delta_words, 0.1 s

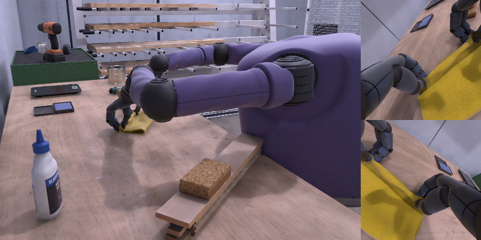R -172 374 1185, 2 100 -8, -100 2 4, 0, tips 17 35 104, 26 50 105, 7 50 105. L -196 374 1033, 4 100 8, 97 -2 -25, 0, tips 18 -36 104, 26 -49 105, 7 -49 105. Camera 389, 0 32 95, 100 0 0

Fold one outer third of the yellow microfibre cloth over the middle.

R right 2 up 3 near 1 tipleft 2t502521490i500484492m500493498 L right 1 up 3 near 1 tipaway 1 tipleft 2t502480491i500515493m500508497
